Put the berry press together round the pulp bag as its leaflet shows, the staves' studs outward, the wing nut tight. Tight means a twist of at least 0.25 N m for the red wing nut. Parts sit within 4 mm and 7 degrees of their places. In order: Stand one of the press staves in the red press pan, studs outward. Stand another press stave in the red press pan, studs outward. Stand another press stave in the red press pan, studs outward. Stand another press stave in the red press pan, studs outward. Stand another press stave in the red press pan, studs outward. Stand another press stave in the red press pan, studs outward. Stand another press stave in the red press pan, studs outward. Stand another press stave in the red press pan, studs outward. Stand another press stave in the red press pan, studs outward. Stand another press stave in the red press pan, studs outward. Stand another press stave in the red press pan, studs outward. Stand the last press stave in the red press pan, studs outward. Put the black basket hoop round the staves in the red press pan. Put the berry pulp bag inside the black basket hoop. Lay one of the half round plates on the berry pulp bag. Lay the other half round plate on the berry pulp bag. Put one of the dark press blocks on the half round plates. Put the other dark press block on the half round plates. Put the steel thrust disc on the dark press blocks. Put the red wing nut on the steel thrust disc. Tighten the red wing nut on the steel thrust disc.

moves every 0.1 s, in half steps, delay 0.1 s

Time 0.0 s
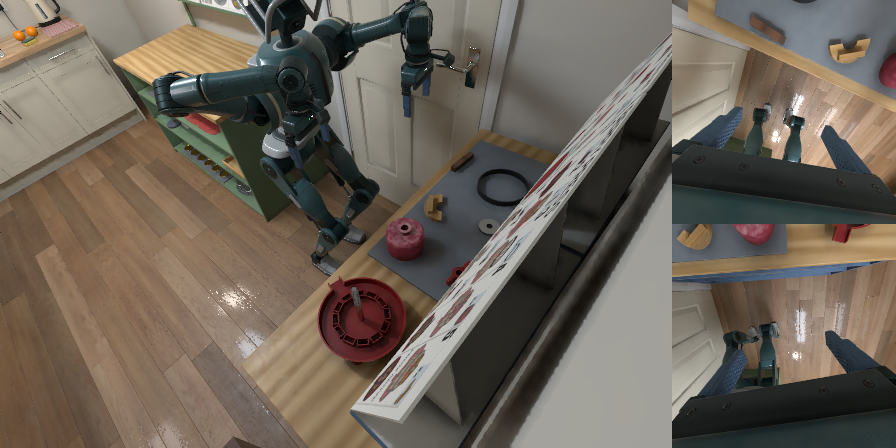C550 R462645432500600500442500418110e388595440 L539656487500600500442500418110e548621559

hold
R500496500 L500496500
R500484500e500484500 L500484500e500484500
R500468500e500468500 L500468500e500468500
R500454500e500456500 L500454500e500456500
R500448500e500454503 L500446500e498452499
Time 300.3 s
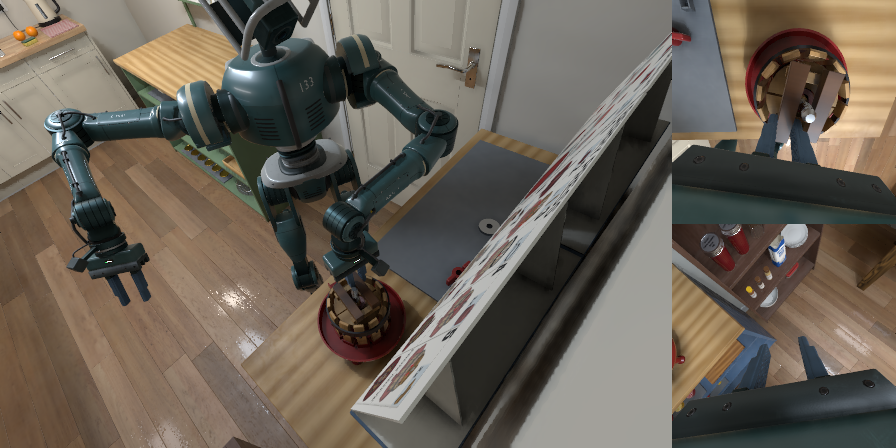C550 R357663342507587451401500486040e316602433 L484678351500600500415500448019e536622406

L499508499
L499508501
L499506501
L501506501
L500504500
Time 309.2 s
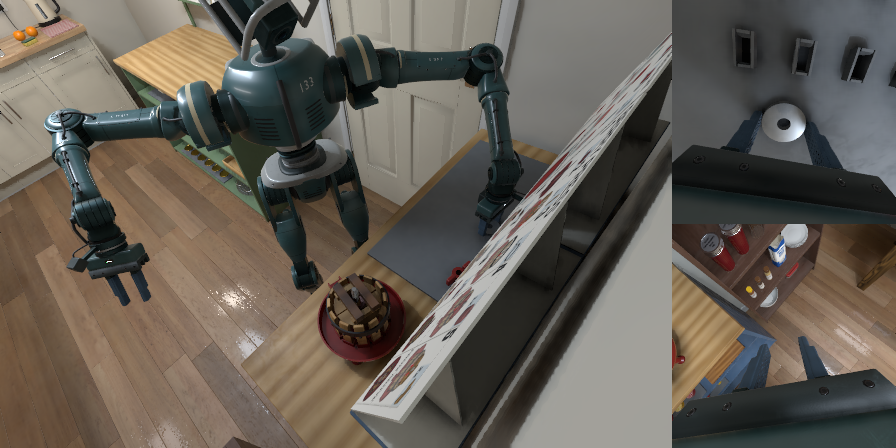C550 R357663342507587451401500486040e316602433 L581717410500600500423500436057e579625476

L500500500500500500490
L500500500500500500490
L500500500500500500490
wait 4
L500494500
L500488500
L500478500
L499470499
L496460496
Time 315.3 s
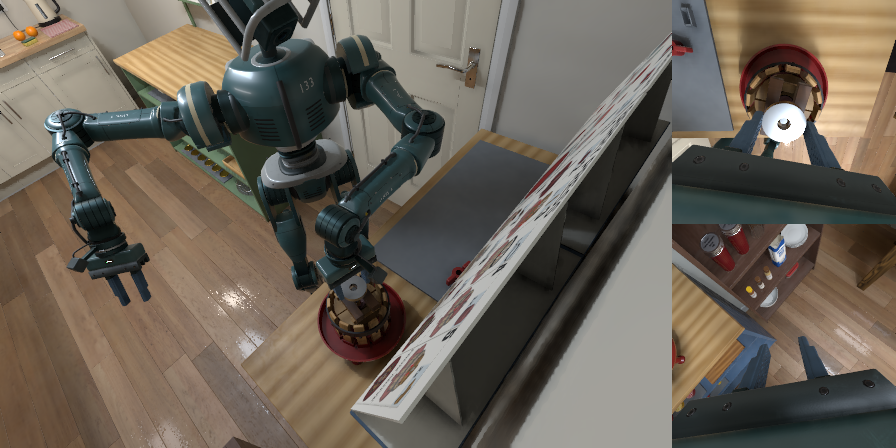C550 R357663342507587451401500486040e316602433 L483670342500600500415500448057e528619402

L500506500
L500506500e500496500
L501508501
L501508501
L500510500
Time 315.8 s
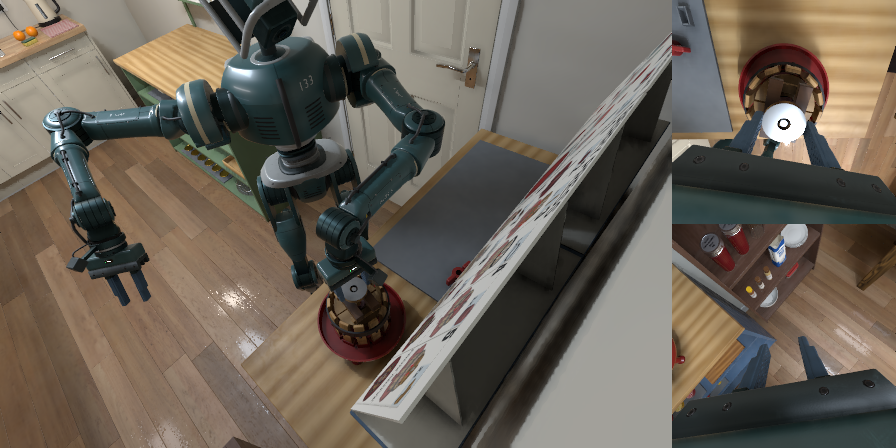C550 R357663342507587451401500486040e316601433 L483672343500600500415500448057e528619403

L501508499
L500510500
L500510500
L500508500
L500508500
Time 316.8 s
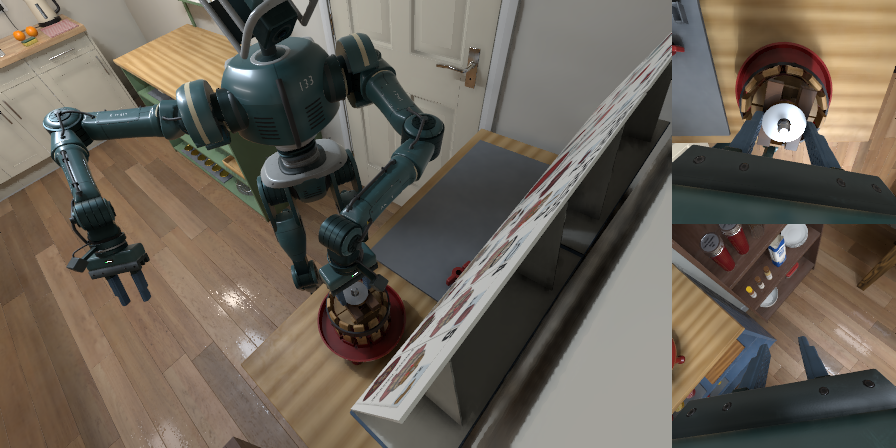C550 R357663342507587451401500486040e316601433 L483676342500600500415500448057e528621403

L500502500
L500504500
L500500500
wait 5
L500500500500500500514
L500500500500500500513
hold
hold
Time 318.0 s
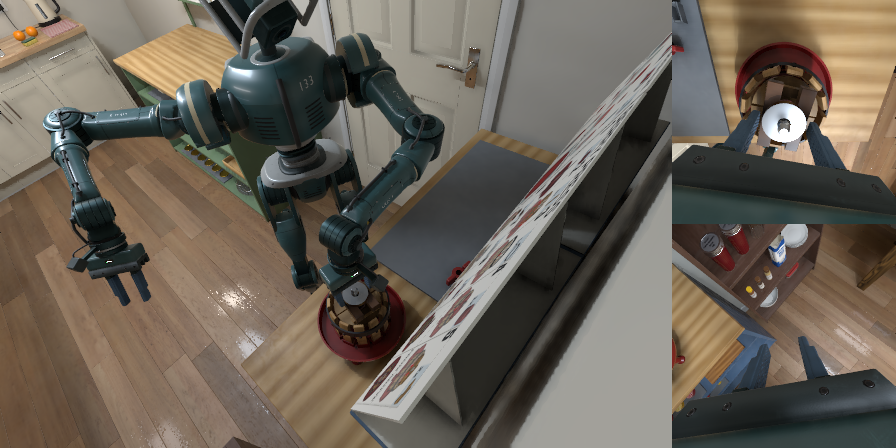C550 R357663342507587451401500486040e316601433 L483676342500600500415500448070e528621403

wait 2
L500494500
L500488500
L500480500
L501474501500500500503
L500468500
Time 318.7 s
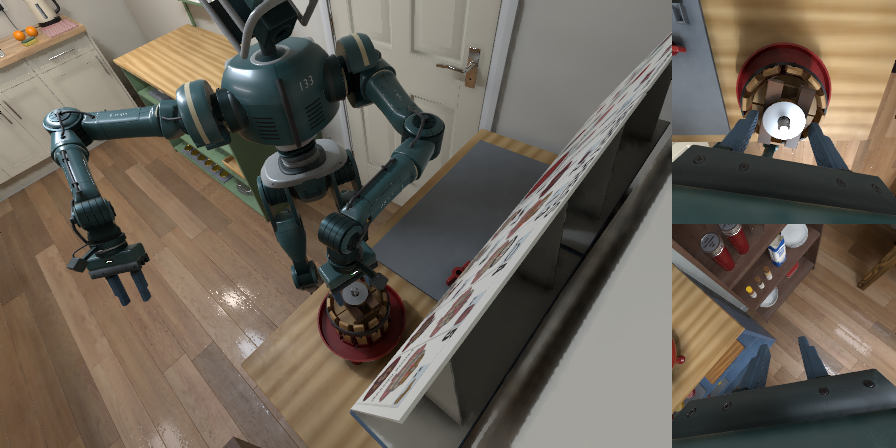C550 R357663342507587451401500486040e316601433 L483673342500600500415500448070e528620403

L501466501500500500506
L514472508
L533482515500498500504
L549494524
L557504529500498500505
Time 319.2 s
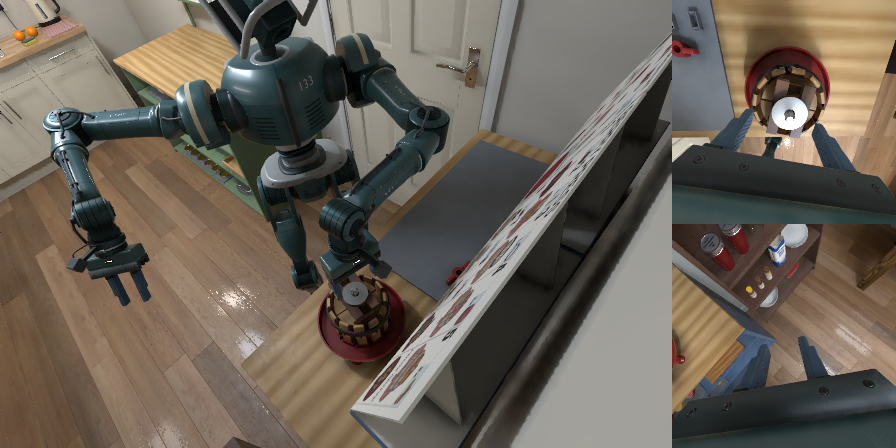C550 R357663342507587451401500486040e316601433 L487667345500600500415500447083e535617405

L563510532
L569510532501498499504e559502537
Re500500500 L570512533503496500500e559500539
L570512533501496501505
L570514533
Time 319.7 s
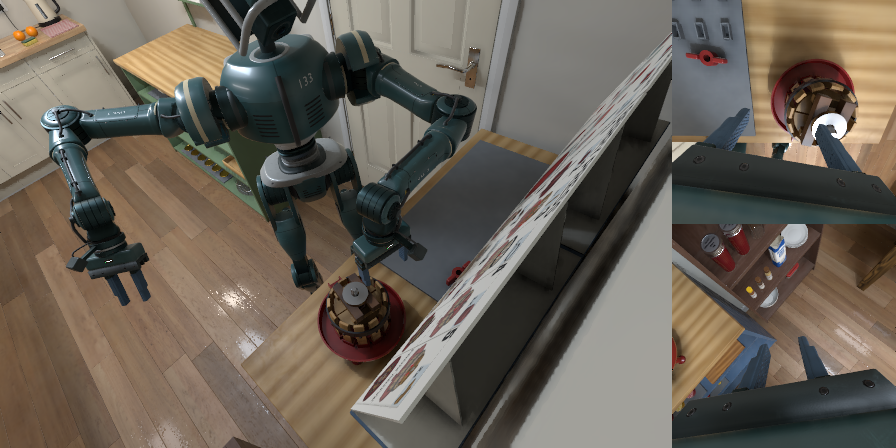C550 R357664342507587451401500486040e316601433 L505669353500600500417500445096e551619415

L569510535500498500503
L568520536
L566526535501496499500
L563536532
L560542529500498500504
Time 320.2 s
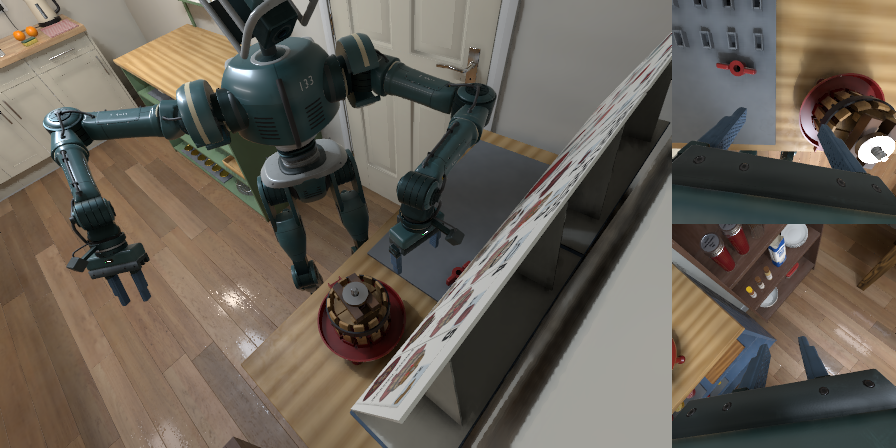C550 R357663342507587451401500486040e316601433 L523674362500600500418500443100e563622428

L557548527500498500500e528512540
L555552530500496500500e527510542
L552552530
L552550530500498500504
L550548528500498500500
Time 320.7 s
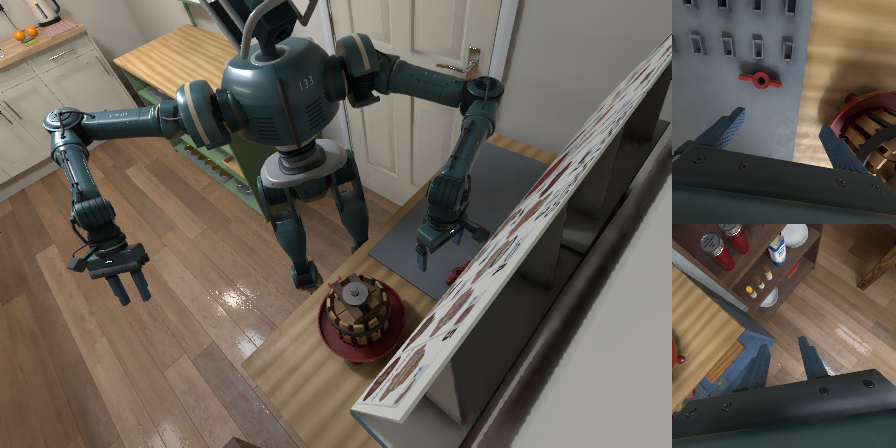C550 R357663342507587451401500486040e316601433 L536686369500600500419500441104e569625437

L546546524
L536544517500498500500
L524544509
L516542504
L511536500
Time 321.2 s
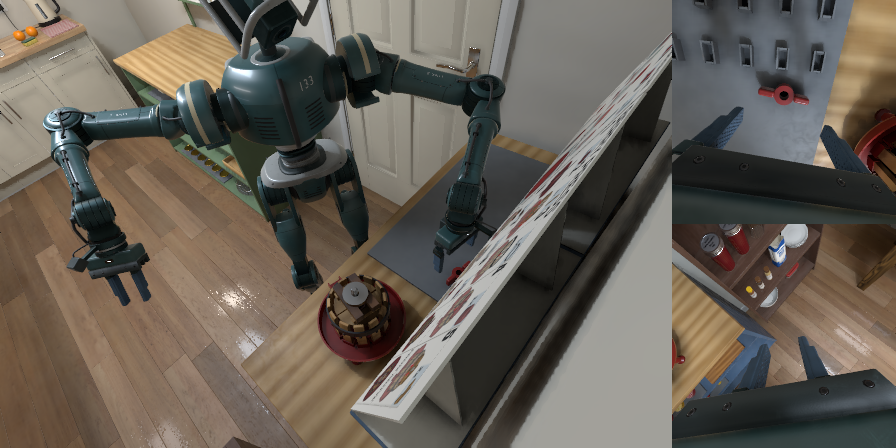C550 R357663342507587451401500486040e316601433 L547699374499600500420500440108e572630444

L506532497
L503528494
L501522496
L500514497
hold
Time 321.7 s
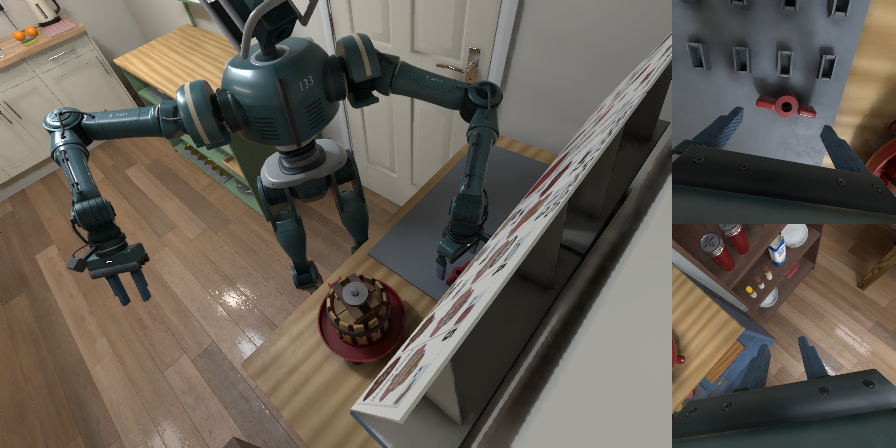C550 R357663342507587451401500486040e316601433 L548707374500600500420500440108e571633443

L500502500
hold
hold
L500502500
L500506497
L501510496
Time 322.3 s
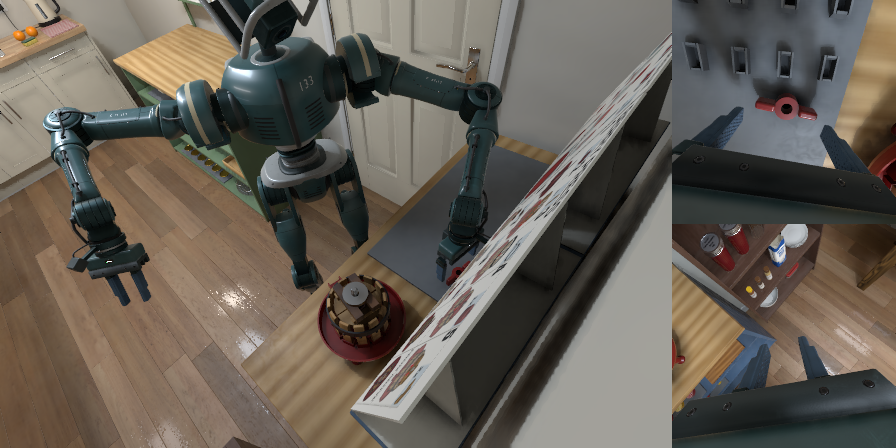C550 R357663342507587451401500486040e316601433 L548708373500600500420500440108e570633443

L501512496
L501512496
L501510496
L501510496
L504512496
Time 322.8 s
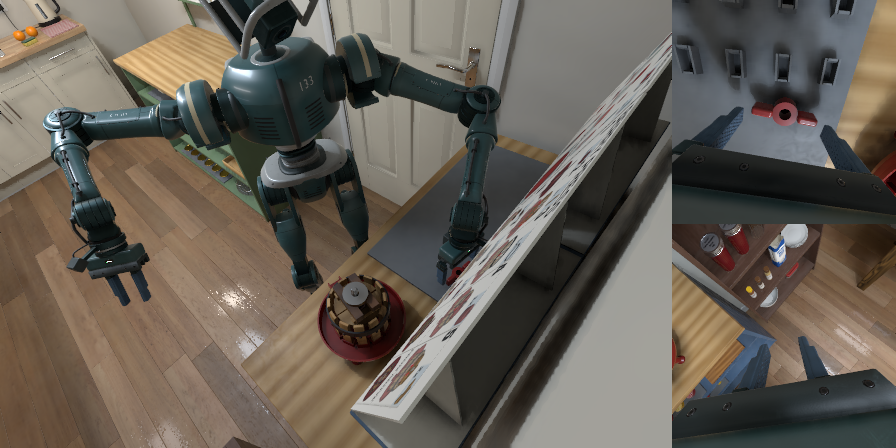C550 R357663342507587451401500486040e316601433 L549711372500600500420500440108e569634442

L504512496
L503510497
L501510496
L503510497
L501508499
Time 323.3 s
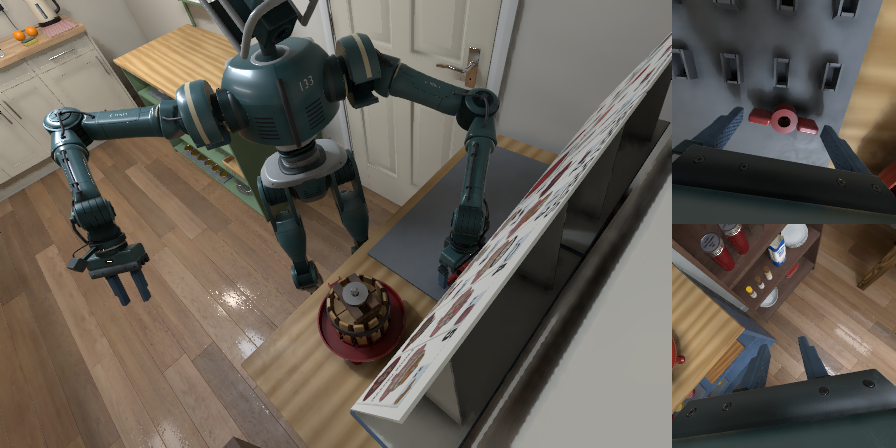C550 R357663342507587451401500486040e316601433 L550713371500600500420500440108e568636441

L501506499
L500506497
L500506497
L501502499
hold
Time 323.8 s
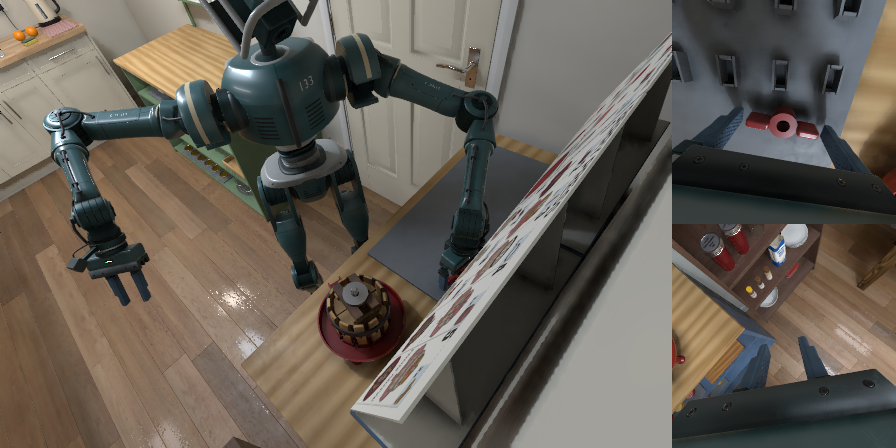C550 R357663342507587451401500486040e316601433 L550715371500600500420500440108e568636440

hold
L500500500
L500500500500500500460e500492497
L500500500500500500460
L501500499500500500460
L500502500500500500460
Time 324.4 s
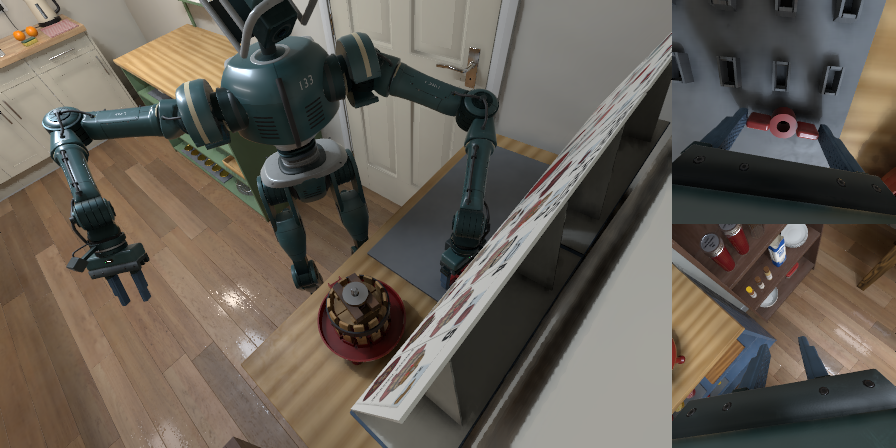C550 R357663342507587451401500486040e316601433 L550715371500600500420500440090e568635440

L500502500500500500460
L500502500500500500490
L500502500500500500490
L500502500500500500490
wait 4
L497496503
L496490504
L495480506
L493472507
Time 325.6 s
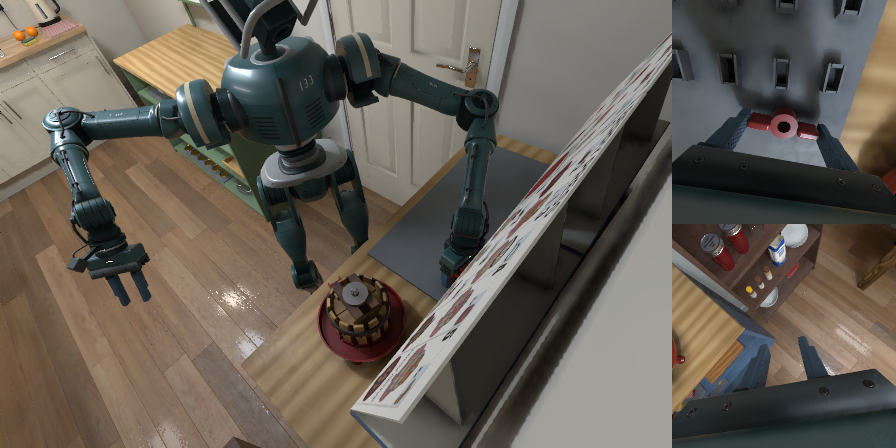C550 R357663342507587451401500486040e316601433 L549714372500600500420500440089e569635441

L490464510
L490460510500496500500
L483454506500492500500
L476450502500486500500
L470446494500480500500
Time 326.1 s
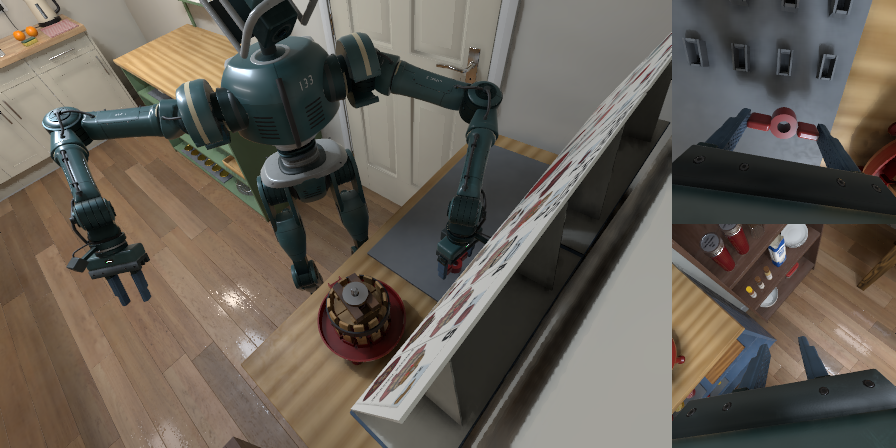C550 R357663342507587451401500486040e316601433 L547705374500600500422500438089e571632443

L466444490500476500500
L460440487500472500500
L457436484500468500500e491476472
L454434481501468501500
L456434480501466501500
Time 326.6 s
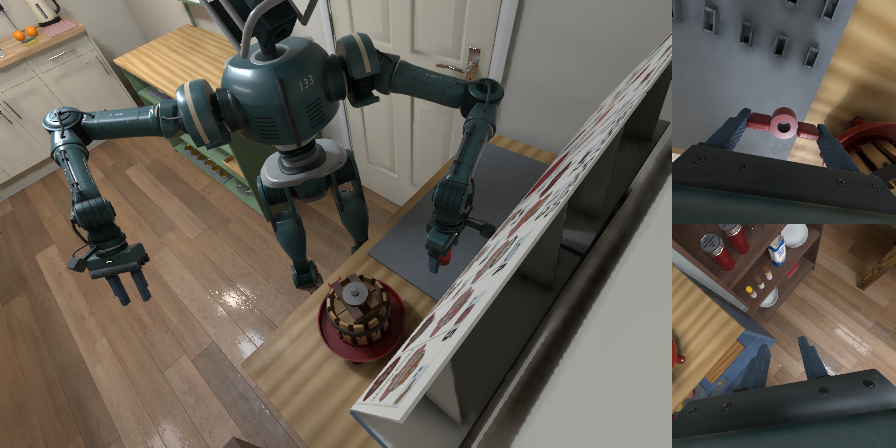C550 R357663342507587451401500486040e316601433 L536689371500600500441500420089e569626437

L453436477500466500500
L450440477500466500500
L447448475500466500500
L445456473500468500500
L443464471500468500500
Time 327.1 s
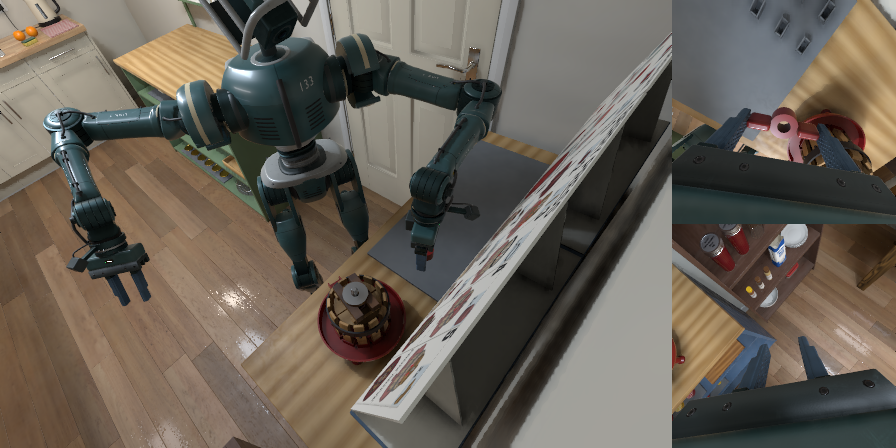C550 R357663342507587451401500486040e316601433 L523673364500600500468500405089e562622427

L441468466500470500500
L440470468500470500500e458482455
L438472469497470500500e456482459
Re500496500 L438474469497470500500e455486460
L438478469500472500500e451486459
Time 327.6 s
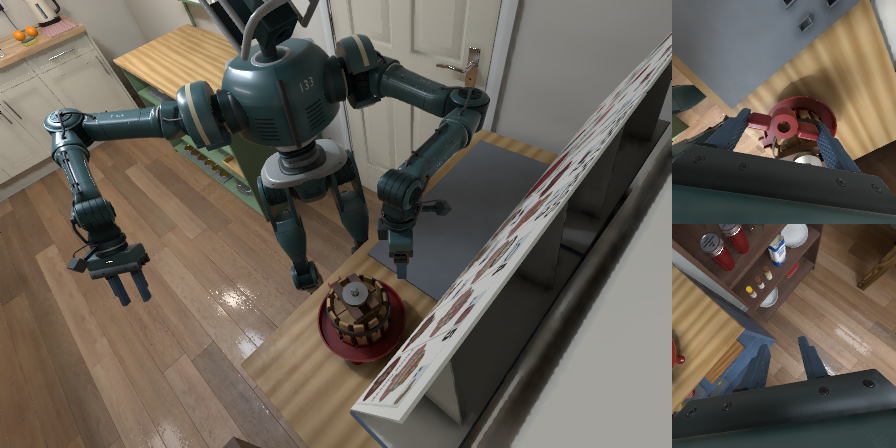C550 R357663342507587451401500486040e316600433 L507665356500600500496500400089e551618415

L443484471500472500500
L444480469500474500500
L450488472499476501500
L455494474499478501500
L461500477499478499500
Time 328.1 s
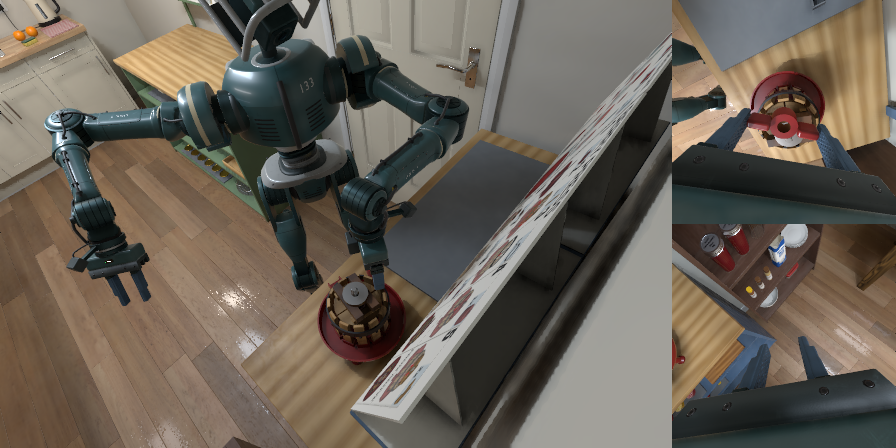C550 R357663342507587451401500486040e316602433 L493662348500600500520500402089e538616407

L467504480499480499500
L470506482500484500500
L474506484500486500500
L478508488500488500500
L484512491499490501500
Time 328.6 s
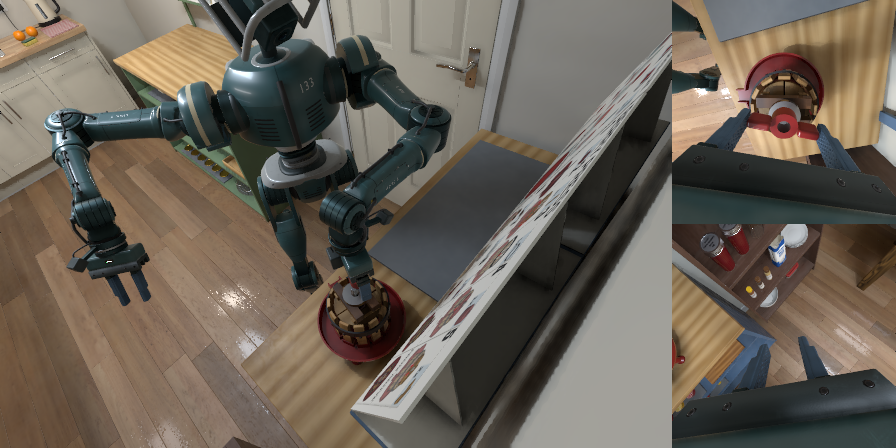C550 R357663342507587451401500486040e316602433 L485663344500600500534500406089e530616403

L490514496
L497510500
L500506500
hold
hold
